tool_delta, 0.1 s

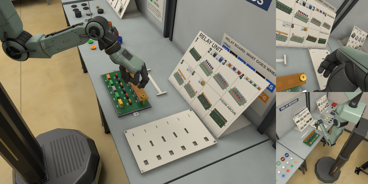R -22 598 665, 0 100 0, 93 0 -37, 45, tips 19 24 149, 31 88 150, 8 88 150, -13 49 79. Base. Camera 784, 0 71 71, 100 1 0

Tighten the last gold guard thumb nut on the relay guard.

R492491487500500499501t500500500i499500499m499501500r500500500
